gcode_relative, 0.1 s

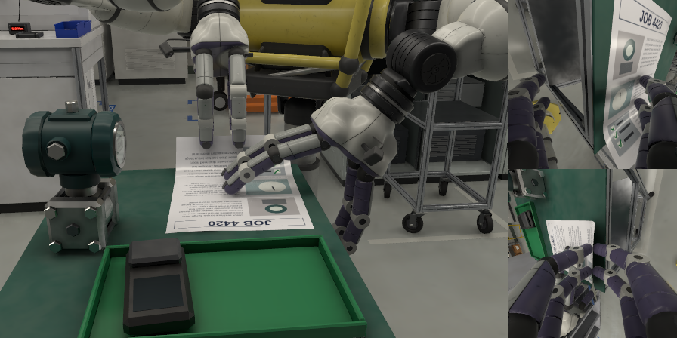R 693 78 1028, 50 27 -82, -72 -39 -57, 0, tips 29 -11 235, 29 14 235, -29 12 235, -29 -13 235. L 733 222 917, 29 -55 -78, 37 -69 62, 202, tips 29 117 234, 29 -117 235, -29 -117 235, -29 117 234. Camera 1514 500 1309, -86 -37 -35, -40 92 0

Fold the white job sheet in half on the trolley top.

T1 M100 (thumb) 0.0 -1.2 0.1
T1 M100 (index) 0.0 1.0 0.0
T1 M100 (middle) 0.0 -1.3 0.0
T1 M100 (ring) 0.0 1.4 0.0
